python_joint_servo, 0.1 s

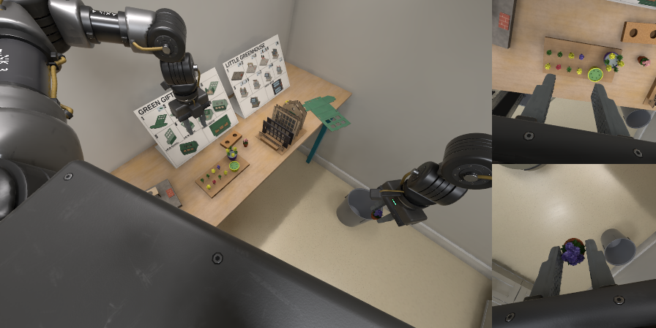R joints 95 35 -121 113 -63 -6 -139, 458 -258 204, 0 0 -100, 83 56 0, 28. L joints 106 54 -115 114 -75 4 35, 460 382 295, 0 0 -100, 92 -38 0, 44. Torso joints 899. Base. Head 25 57. Camera 113 30 781, 49 23 -84, 43 -90 0
right.servo_j([1.663, 0.612, -2.105, 1.973, -1.094, -0.112, -2.424])
right.gripper.move(0.028)
left.servo_j([1.849, 0.950, -2.014, 1.987, -1.310, 0.063, 0.619])
left.gripper.move(0.044)
torso.move(0.899)
base.move(0.000, 0.000, 0.000)
head.move(0.443, 1.000)

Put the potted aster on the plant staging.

right.servo_j([1.665, 0.608, -2.104, 1.976, -1.096, -0.113, -2.426])
right.gripper.move(0.022)
left.servo_j([1.848, 0.956, -2.014, 1.990, -1.308, 0.060, 0.617])
base.move(0.000, 0.000, 0.094)
